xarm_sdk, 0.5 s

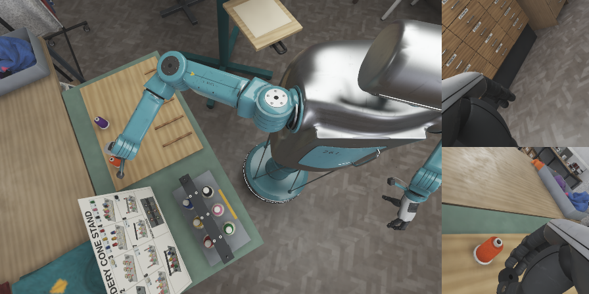R 98 -776 125, 0 0 -100, -36 -93 0, 20, tips 15 29 124, 21 63 125, 5 64 125. L 294 324 -14, 0 0 -100, -100 0 0, 96, tips 15 12 123, 21 -106 124, 4 -106 125. Base. Camera 314 -357 928, -31 -3 -95, -2 100 -3
right.set_servo_cartesian([97.9, -775.6, 125.4, 180.0, -0.1, -21.3])
right.set_gripper_position(174)
right.move_thumb(15.2, 29.2, 123.8)
right.move_index(21.4, 63.3, 125.3)
right.move_middle(4.5, 64.3, 125.2)
left.set_servo_cartesian([294.3, 324.5, -14.2, -180.0, 0.0, -90.0])
left.set_gripper_position(850)
left.move_thumb(15.2, 11.9, 123.1)
left.move_index(21.2, -105.6, 124.3)
left.move_middle(4.1, -106.2, 125.3)
base.move(0.0, 0.0, 0.0)

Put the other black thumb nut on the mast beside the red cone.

right.set_servo_cartesian([163.7, -694.5, 150.5, 180.1, -0.2, -0.2])
right.set_gripper_position(41)
right.move_thumb(16.2, 41.8, 120.4)
right.move_index(20.4, 53.3, 122.3)
right.move_middle(4.4, 59.2, 123.1)
left.set_servo_cartesian([294.4, 324.5, -14.3, -180.0, 0.0, -90.0])
